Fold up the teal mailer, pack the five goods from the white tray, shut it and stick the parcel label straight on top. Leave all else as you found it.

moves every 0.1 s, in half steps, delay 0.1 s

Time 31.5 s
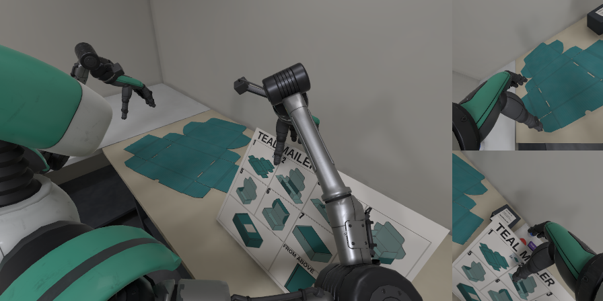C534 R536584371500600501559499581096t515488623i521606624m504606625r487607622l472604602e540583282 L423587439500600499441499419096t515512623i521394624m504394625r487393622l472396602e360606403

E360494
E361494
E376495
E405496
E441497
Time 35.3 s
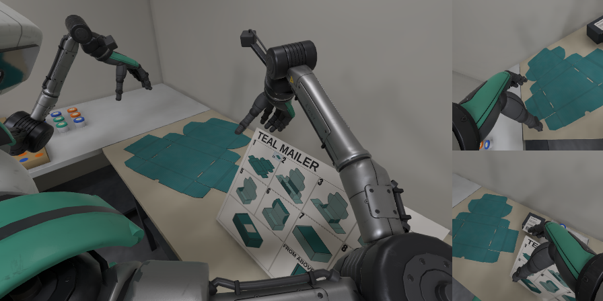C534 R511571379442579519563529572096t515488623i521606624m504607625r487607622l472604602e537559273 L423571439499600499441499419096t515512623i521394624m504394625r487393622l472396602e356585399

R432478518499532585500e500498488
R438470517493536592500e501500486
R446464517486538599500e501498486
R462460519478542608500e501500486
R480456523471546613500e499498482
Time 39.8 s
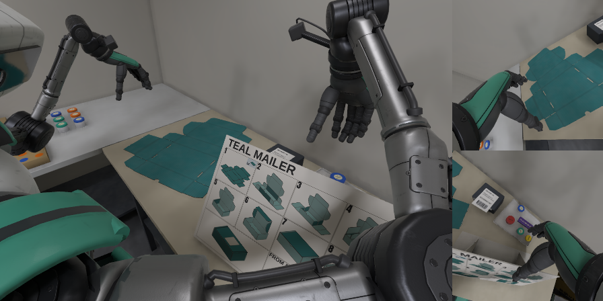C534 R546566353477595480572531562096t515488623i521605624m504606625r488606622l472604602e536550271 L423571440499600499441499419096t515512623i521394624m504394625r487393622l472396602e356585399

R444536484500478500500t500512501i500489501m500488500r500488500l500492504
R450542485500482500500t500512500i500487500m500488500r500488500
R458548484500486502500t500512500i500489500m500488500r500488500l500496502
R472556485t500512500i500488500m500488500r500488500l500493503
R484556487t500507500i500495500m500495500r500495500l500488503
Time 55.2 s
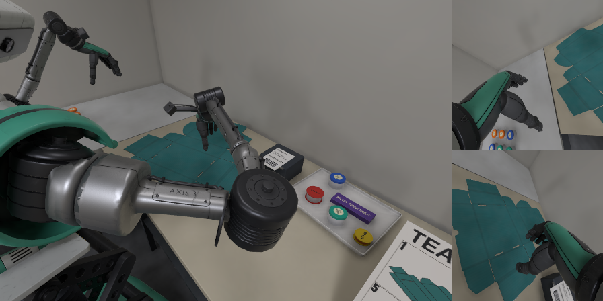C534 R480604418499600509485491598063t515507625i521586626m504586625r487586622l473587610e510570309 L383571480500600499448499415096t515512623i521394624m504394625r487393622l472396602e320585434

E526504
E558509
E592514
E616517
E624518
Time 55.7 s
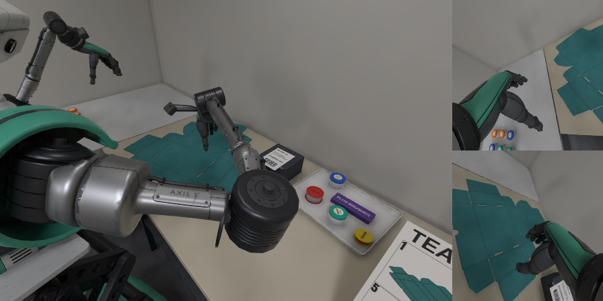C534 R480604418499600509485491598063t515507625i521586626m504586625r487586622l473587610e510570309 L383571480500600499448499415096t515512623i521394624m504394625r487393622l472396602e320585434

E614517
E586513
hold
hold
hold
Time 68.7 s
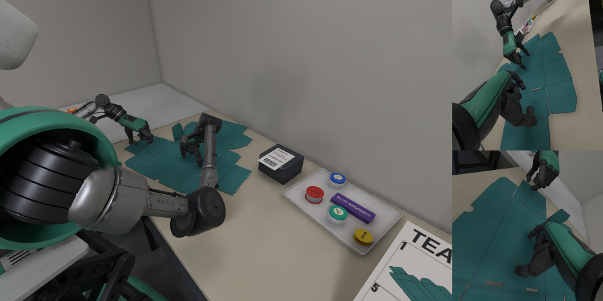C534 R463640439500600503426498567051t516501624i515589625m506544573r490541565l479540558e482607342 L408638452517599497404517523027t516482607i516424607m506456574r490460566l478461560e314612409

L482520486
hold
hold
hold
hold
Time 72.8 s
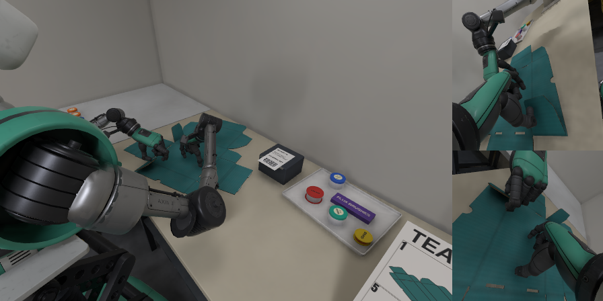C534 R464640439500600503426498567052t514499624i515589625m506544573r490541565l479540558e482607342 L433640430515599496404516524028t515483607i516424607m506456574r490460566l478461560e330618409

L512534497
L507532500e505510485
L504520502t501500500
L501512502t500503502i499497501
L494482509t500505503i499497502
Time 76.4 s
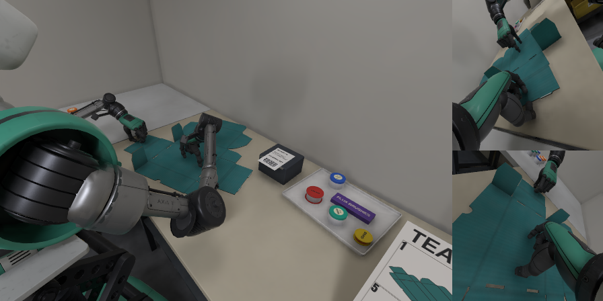C534 R463640439500600503426498567052t514499624i515589625m506544573r490541565l479540558e482607342 L399646478516598493411517542011t517472607i518435608m506457575r490460566l478461560e330605424

L511504498
L511502498
L508500497t500498499
L508500497t500497499
L509498499t501496498
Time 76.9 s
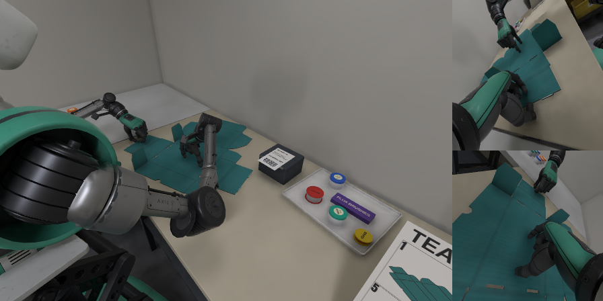C534 R463640439500600503426498567052t514499624i515588625m506544573r490541565l479540558e482607342 L399646477516598493411517542013t517474608i518435608m506457575r490460566l478461560e330605424

L509496499t501495497
L509492499
L509488499t501494497
L512484497t501493497
L514478496t501493496
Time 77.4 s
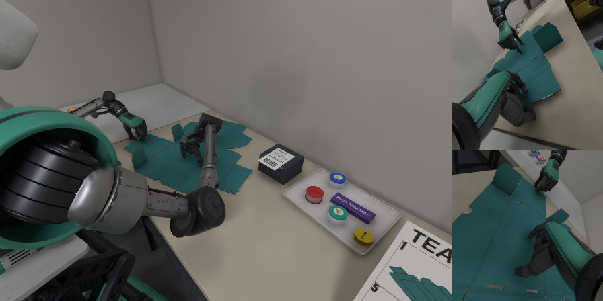C534 R463640439500600503426498567052t514499624i515588625m506544573r490541565l479540558e482607342 L399643477516598493411518542013t517474608i518435608m506457575r490460566l478461560e329604424

L516472492t501492496
L521468489t501491496
L528470488
L529474487t501496498i499497500
L529488487i499496499
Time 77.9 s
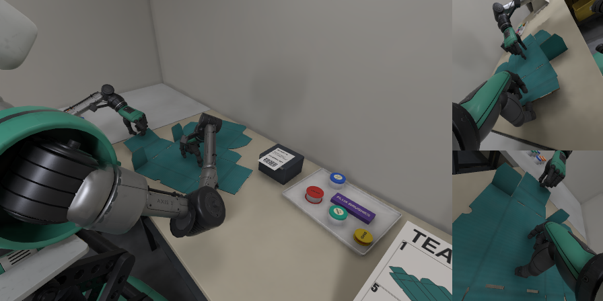C534 R463640439500600503426498567052t514499624i515588625m506544573r490541565l479540558e482607342 L403634475516598493411518542011t517471605i518434608m506457575r490460566l478461560e329603425

L525502487t501499499
L523506488t501500501
L521506489t501498503i500503501
L524504490t501498504i501504500
L526506489499500503500i501505500
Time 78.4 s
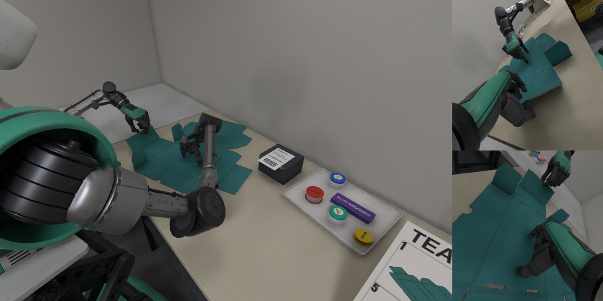C534 R463640439500600503426498567052t514499624i514589625m506544573r490541565l479540558e482607342 L407632473516598493411518542009t517469602i517434608m506457574r490460566l478461560e331604425

L532514483502500511500i501505500
L535522481506500517500i500505500
L528524485504502514500i500505500
Li500505500
Lt501504507i501505500
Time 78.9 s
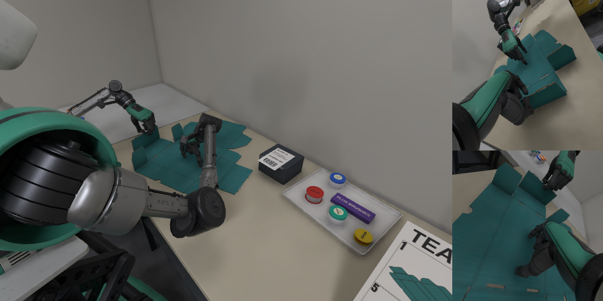C534 R464640439500600503426498567052t514500624i514590625m506544573r490541565l479540558e482607342 L413632469509600497410509543000t517461599i518441608m506457574r490460566l478461560e334604426

L499520503499500503500t501504507i501505500
Lt500504508i500505500
Lt500504508i500505500
Lt500503507i500500499
L502518503
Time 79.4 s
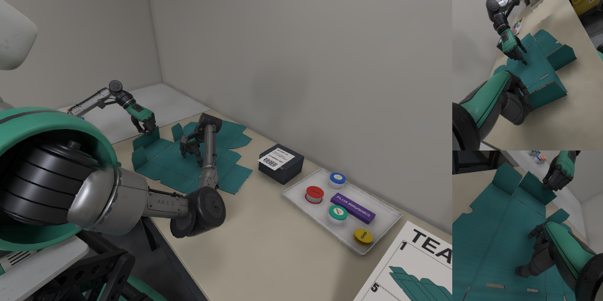C534 R464640439500600503426498567052t514500624i514589625m506544573r490541565l479540558e482607342 L413631469508600498410509543000t517457600i518444609m506457574r490460566l478461560e333604426

L507502500t500503507
L516482495
L528464488t500502505
L540452480t501498502
L550452474t502493496i502508496m500500498r500500498l501500499
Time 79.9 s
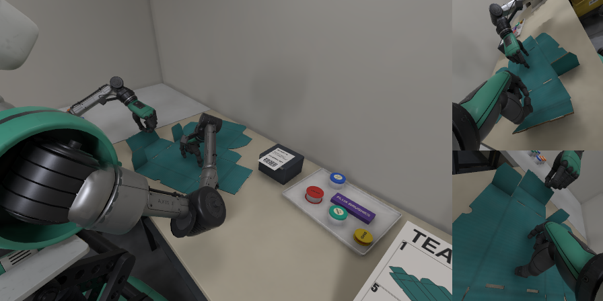C534 R464640439500600503426498567052t514499624i515589625m506544573r490541565l479540558e482607342 L417624466508600497410508543000t517459606i519444608m506457574r490460566l478461560e336602428

L555458471t503484489i504517490m500500497r500500497l501500497
L560470468t504479483i505522484m500500497r500500497
L562480467i504520485m500500497r500500497l501500497
L563492468t504478483i505520485m500500497r500500497l500500498
L552500475t504479483
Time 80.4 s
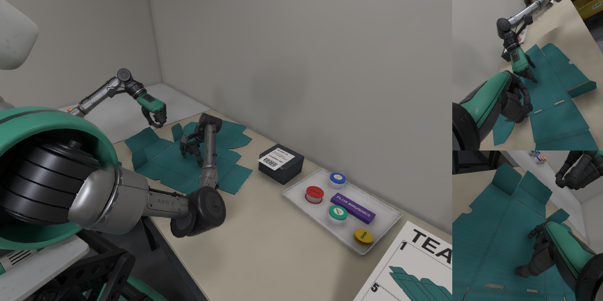C534 R464640439500600503426498567052t514499624i515589625m506544573r490541565l479540558e482607342 L432617457507600497410508543000t518457606i519447607m506457570r490460562l479461556e346601429

L524502490t503486489i503513490m500500499r499500500
L494502509t501502498i500497498m500500502r500500502l500500502
L461502529t500515500i498486501m500499504r500500504l500501503
L441494541t499516501i498485501r500499504
L443464540i498489502m500500502r500500502l500500502
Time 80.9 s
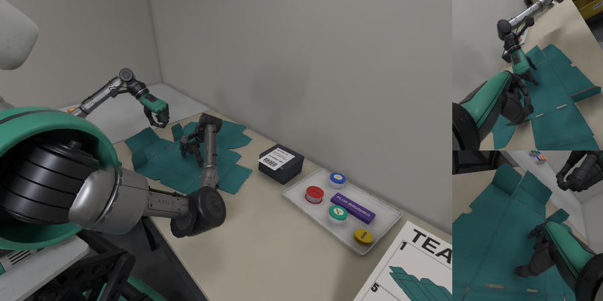C534 R464640439500600503426498567052t514499624i515589625m506544573r490541565l479540558e482607342 L428616459508600497410508543007t518468605i518436607m506456572r490460565l479461558e344601429

L460438530m500500502r500500501
L480450517498500501500
L495482508t500501500m500500501
hold
hold
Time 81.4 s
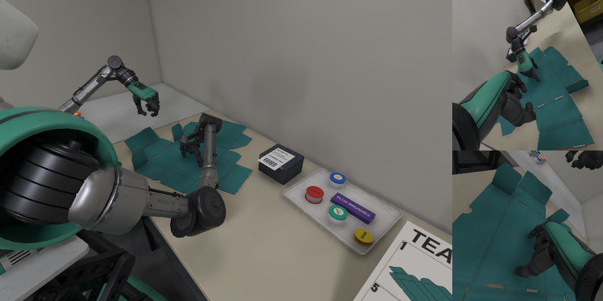C534 R464640439500600503426498567052t514499624i515589625m506544573r490541565l479540558e482607342 L423606463508600496410509543014t517474606i517432608m506456574r490460566l478461559e342597432

hold
hold
L476530522499500498500i500501500
L452558539497500495500t501495499i501506498m500500499r500500499
L435572547494500494500t500498500i500502500m500501500r500500501
L437572546495500496500t501495499i501504498m500500499r500499500
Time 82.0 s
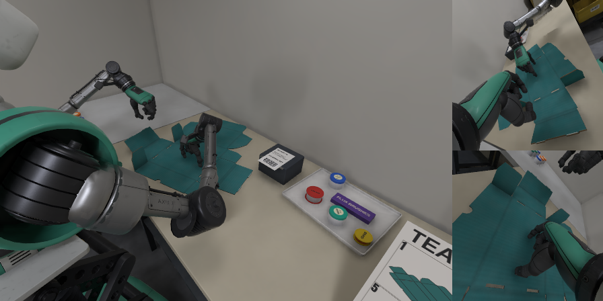C534 R464640439500600503426498567052t514499624i515589625m506544573r490541565l479540558e482607342 L414615468511599495410512543010t517471606i518436607m506456574r490460565l478461559e336600430

L438572543497500495500t501490496i502509496m500500497r500499498l501499498
L439572542497500495500t500501500i500501500m500500501r499500500l501500500
L442576539497500495500t500504502i499496502r500501501l500500501
L450574533499500494500m500500502
L481556514l500500501
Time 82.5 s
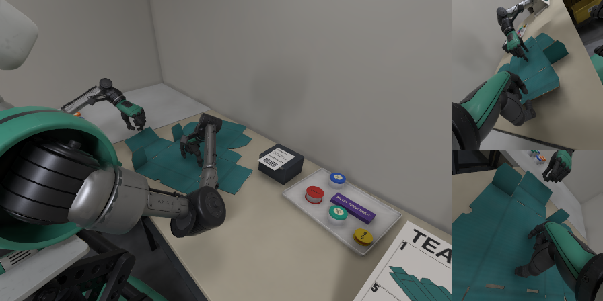C534 R464640439500600503426498567052t514499624i515589625m506544573r490541565l479540558e482607342 L398634478516598492411518542009t518471606i518436607m507457574r490460566l478461559e328602426

L514532496
L533520484
L533512484
L529494487
L528478488t500497500i500502501
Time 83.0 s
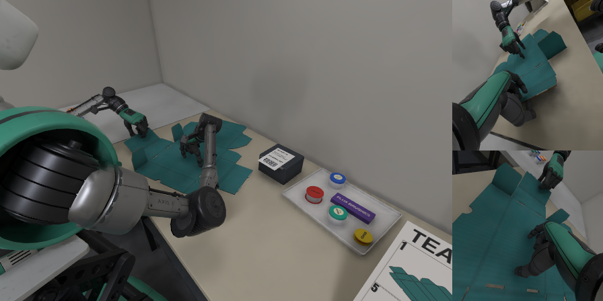C534 R464640439500600503426498567052t514499624i515589625m506544573r490541565l479540558e482607342 L403638474516598493411518542011t518471607i518435607m507457574r490460566l479461560e330605424

L532472487t500495500i501504501
L533476484499500503500t500499500i501505500
L536490482504500510500t500501500i501506500
L536504482508500516500i500505500
L526508489506500513500i500505500
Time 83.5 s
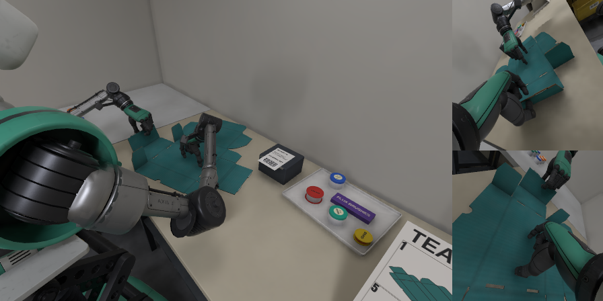C534 R464640439500600503426498567052t514499624i515589625m506544573r490541565l479540558e482607342 L411633470510599495410511543007t518471607i519442608m507457574r490460566l479461560e333604425

L512504497i500505500
Li501505499
Lt500496498i501502498
Lt501488495i502508494m500500498r500499498l500500498
Lt502480490i503514489m500500497r500500497l501500497
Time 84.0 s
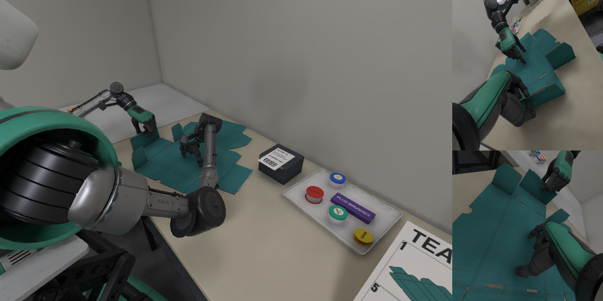C534 R464640439500600503426498567052t514499624i515589625m506544573r490541565l479540558e482607342 L412634469508600497410509543000t518468606i520449606m507456574r490460566l479461559e334604425

Lt503477486i504517487m500500497r500500497
L504504502i503513490m500500497r500500497l501499497
Lt503475483i504517488m500500497r500500497
L511490498i504517487m500500497r500500497l500500498
L517470494m500500497r500500497l500500498
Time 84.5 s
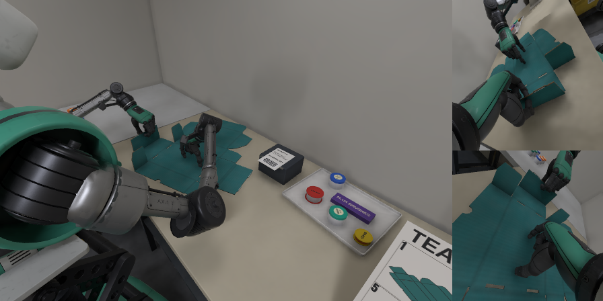C534 R463640439500600503426498567052t514499624i515589625m506544573r490541565l479540558e482607342 L413633469508600496410508543000t517465607i520451606m507455570r490460561l479460555e334604426

L528456488i504518485m500500497l500500498
L539448483m500500497r500499497l500499498
L549450477
L558456471i505519483m500500497l500499498
L564468467m500500497r499499499
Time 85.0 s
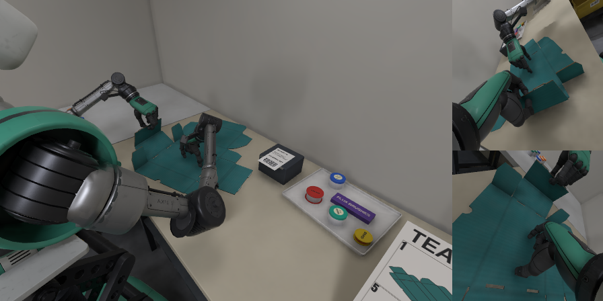C534 R463640439500600503426498567052t514499624i515589625m506544573r490541565l479540558e482607342 L422620463507600497410508543000t517465607i520450607m507455566r491459557l479459552e340602428

L568478465
L568492465t504477483i506521480m500500498r499499499
L563502468t503480488i505519484
Lt501491495i502509494m499500500
L503510505t500501500i500501500m500500501r500500501
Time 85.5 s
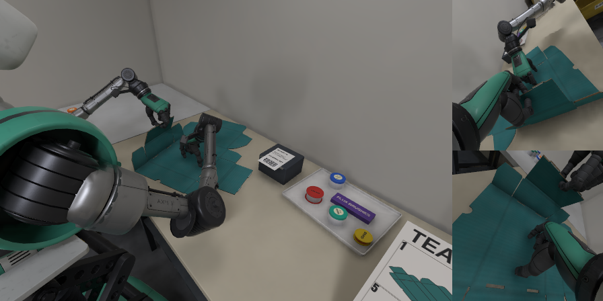C534 R464640439500600503426498567052t514499624i514589625m506544573r490541565l479540558e482607342 L436616455507600497410508543000t517464606i519449608m506455563r490458556l478459551e349602428

L467508527t500502500i500500501
L443504540t500502500i500499500
L441474541t500502500i500499499
L455438533t500504500i499496499m500500501l500500501
L476442522t500508501i498488499m500500502r500500503l501502502
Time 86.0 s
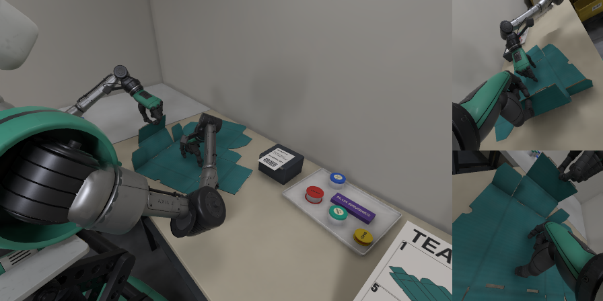C534 R464640439500600503426498567052t514499624i515589625m506544573r490541565l479540558e482607342 L424610462508600496410509543003t517468607i519446608m507455564r490458557l478459551e342599430

Lt500509501i498486500m500503505r500501504l501502505
L500500504t500505500i499490500m500500506l500501503
Lt500500499m500500506r500502504l500500503
R502532496 L504504502t501499499i500498500m499500505l500500502
R502506496 L523524495499496503500t500505500i499493500r500501503
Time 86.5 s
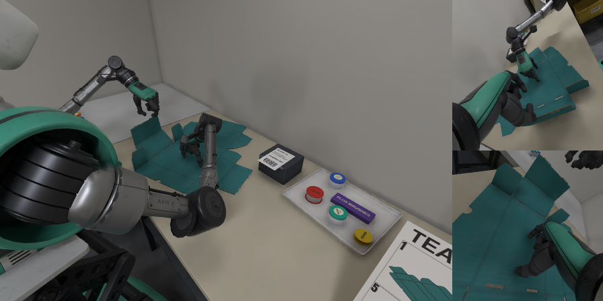C534 R464640439500600503426498567052t514499624i515589625m506544573r490541565l479540558e482607342 L423607463508600496410509543016t517475606i517432608m506456572r490461563l478461556e342598431

R503476493t501507500i501498500 L546548483501492506500t498512503i498488503m500500502l500500502
R515462472500502504500t502519500i502483500m500500499r500500499l500500499 L559564473501492506500t497515511i498484511r500500502
R535464438506506510500t502534496i503467496m500500497r500500497l500500498 L555568468503494505500t499514515i499484517r500499501l501500502
R544486412507508512500t500496500i500504498m500500502r500500502l500499501 L552570466503494505500t501512513i500491512r500499501
R547500405507508512500t500488496i499511490l500499502 L551570464505494504500t503508507i501495505
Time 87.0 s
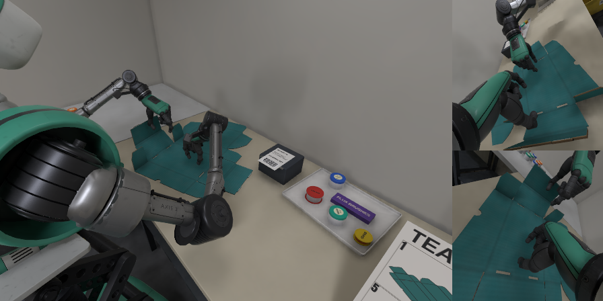C534 R469634428495600505428493569017t516524624i517568624m506544571r490540563l479540557e487608330 L436622457503600498407503538047t515495622i515410625m506456574r490460566l479461559e348603428

R546510408506508510500t500488489i499509484m500500503r500500503 L547574466503496505500t500503503i500498501
R543514410505508509500t500503483i500496485 L543576466502496503500t499501501
R539522410506508506500t500507486i500498492 L530566477
R535530412507508503500t499503493i500499498e491494398 L511556488
R524524440506506501500t499504500i501493498m500500499r500500499 L501542497
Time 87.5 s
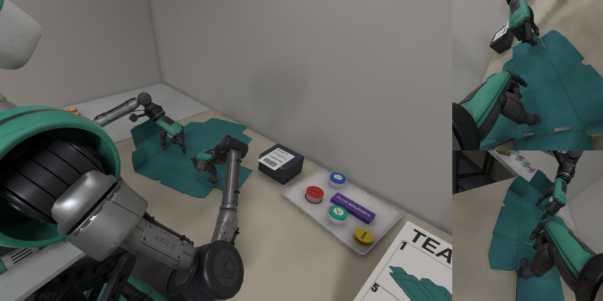C534 R481639405490599513434484574028t516517607i516577607m506543574r490540566l478539559e489608302 L445640450500600500406500535052t515498625i515408626m506456574r490460566l479461559e352608422

R509510476t500501499i500499500m501500500r500499500 L497534499
Rm500500501r500499500 L499528503
Rm500500501r500500501 L497534502t500497500i500503500
Rr500501500 L495536503t499490501i500509501m500500498r500500498l500500499
L495536503499500503500t500483501i501514501m500500497r500500497l500500497
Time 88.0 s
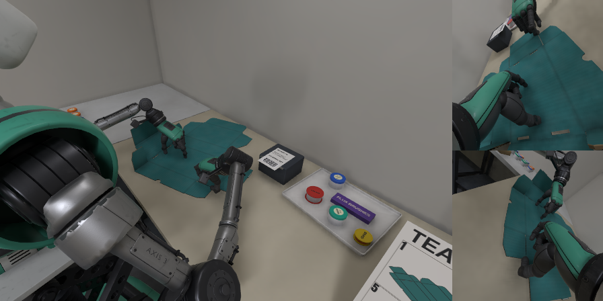C534 R482640401490598514435483574027t516518606i516576607m506543575r490540566l478539559e488608298 L445642450501600501406500535053t516501624i515408625m506456574r490460566l479461559e352608421

Lt500487501i501511501m500500497
Li500510501m500500497r500500497l501499497
Lt499486500i500511500m500500497r500500497
R502502503 Lm500500497l501499498
Lm500500497r500500497l500500498
R504506507 Lt499489501i500508501m500500497l500500498
Lt499492501i500506501m500500497r500499498l500500498
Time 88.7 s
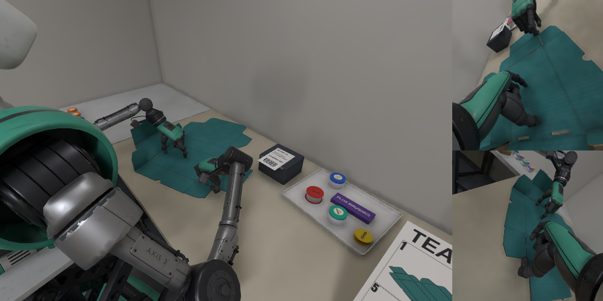C534 R482640401490598514435483574027t516518606i516576607m506543575r490540566l479539559e488608298 L445643450501600501406500535054t516501624i515408625m506456567r490460560l479460554e352608422

L495536503t499493501i500504501m500500499l500499499
Lt499494501m500500501r500498500l500500501
Lt499495501i500502501m500500503r500499502l500500502
R503504505 Li500502500m500500503r500500503l500501503
R501514506 Lm500500503r500501503
R500526507 Lt499490501i500507501
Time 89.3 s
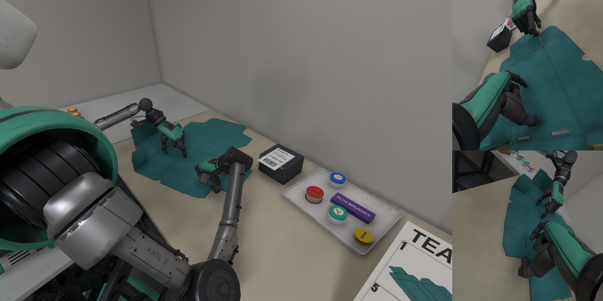C534 R482641402490598514435483574027t516518606i516576607m506543575r490540566l479539559e488608299 L445642450501600501406500535054t516501624i515409625m506456568r490459561l478460555e352608422

R499530506 Li500507501m500500499r500499499l501500499
R500522507 Lt499492501i500505501m500500497r500499498
R498514508 Lt499490500i500506500l500499498
R492512510 Lt500487501i501510501m500500497r499499497l500499498
R489512512
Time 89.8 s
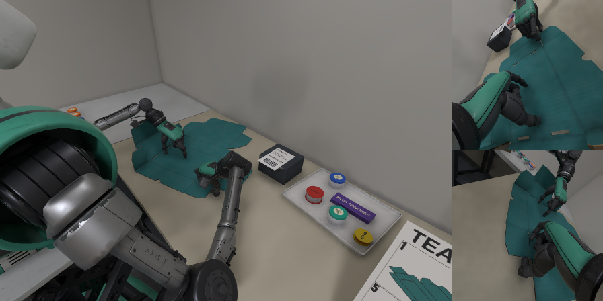C534 R481645402491599514435483574027t516518606i516576607m506543575r490541566l479539559e487609299 L445642450501600501406500535053t515501624i515409625m506456567r490458560l479459554e352608422

R485512514 Lt500489501i501508501m500499498r500499497l500499498
R485510514t500501500 Lt500491501i501506501r500500499
R484510512 Lt500490501
R486508511t501503499 Lm500500501l501501501
R489506512t502505499 Lt500488501i501507500
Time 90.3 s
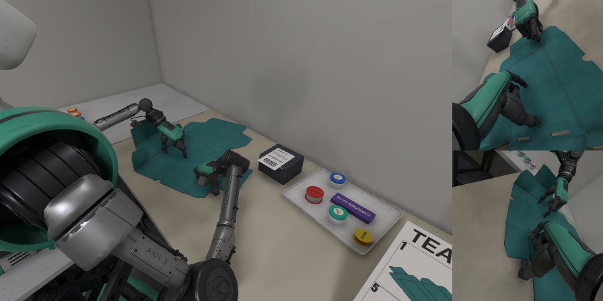C534 R480644403491599514435484574030t515514607i516576607m506543575r490541566l479539559e487609300 L445642450501600501406501535054t515502624i515410626m506455564r490458557l478458552e352608421

R490504511 Lt500485501i501510500m500500499l501500500
R490502511t502506498 Lr500499499l500499499
R490500511t502507498 Lt500487501i500507501
R490498511t502508497 Lt500490501i500505501
R492494510 Lt501491501i500503501m500500501r500501501l500501501
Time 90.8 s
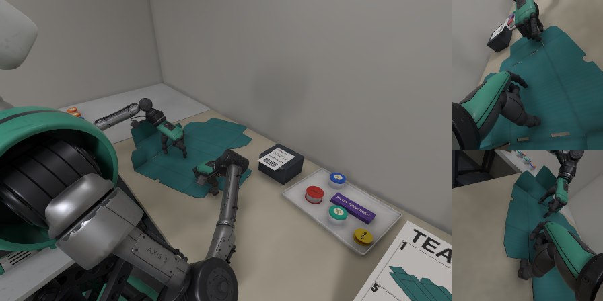C534 R479644403491599514435484574030t516515608i516576607m506543575r490541566l479539559e487609300 L445642450501600501406501535054t514502624i515411625m506455564r490457557l478458551e352608422

R492490510t501508496 Lt501493501i500501500m500501503r500501502l500501502
R490484511 Lm500501504r500501503l501501503
R487480513t500507496 Lt502494501i501499500m500501504r500501503l501501503
R486474516 Lt503493501m500500503r500501503
R483470518 Lt503492501i501499501m500500502l500501502
